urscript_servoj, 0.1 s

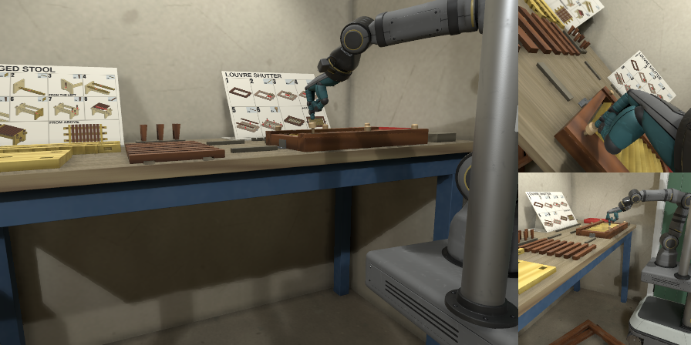R joints -23 -21 12 113 -20 44 34, 395 195 888, 19 4 -98, 97 18 19, 0, tips 17 36 68, 15 38 104, 5 37 62. Torso joints 255. Base. Camera -389 582 893, 94 -29 -17, -30 -95 -2
servoj([-0.3948, -0.3598, 0.2025, 1.9714, -0.3518, 0.7721, 0.5870])
rq_move(255)
set_thumb([0.017, 0.036, 0.068])
set_index([0.015, 0.038, 0.104])
set_middle([0.005, 0.037, 0.062])
set_torso([0.255])
set_base([0.000, 0.000, 0.0000])

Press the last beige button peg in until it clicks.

servoj([-0.3928, -0.3610, 0.2044, 1.9854, -0.3547, 0.7608, 0.5922])
set_thumb([0.017, 0.037, 0.068])
set_index([0.015, 0.039, 0.104])
set_middle([0.005, 0.036, 0.062])
set_base([0.000, 0.000, 0.0005])
